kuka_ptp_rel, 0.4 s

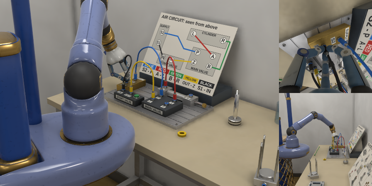R joints -59 54 4 71 -32 57 108, 435 466 73, 36 -16 -92, 80 -46 39, 7, tips 0 -11 145, 10 6 146, -11 6 146. Torso joints 581. Base. Camera -334 -1049 731, 44 80 -40, 87 -49 0

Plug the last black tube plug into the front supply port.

PTP_REL {A1 0.04, A2 1.00, A3 -0.14, A4 -0.55, A5 -0.03, A6 -0.42, A7 0.03}
GRIP(0.0)
SET_thumb({thumb_x 0.5, thumb_y -7.2, thumb_z 4.6})
SET_index({index_x 12.4, index_y 5.8, index_z 10.4})
SET_middle({middle_x -12.4, middle_y 5.8, middle_z 11.0})
